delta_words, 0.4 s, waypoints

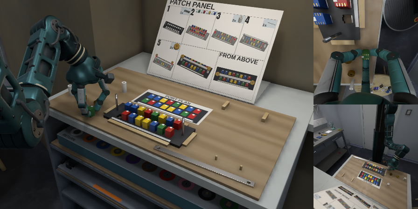R -195 430 707, 0 100 0, -90 0 -44, 20, tips 0 -20 152, 18 10 152, -13 7 150. Base. Camera 464, 0 51 86, 100 0 0

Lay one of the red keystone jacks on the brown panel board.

R right 0 open 9t500497500i503502500m493504501 B500500500
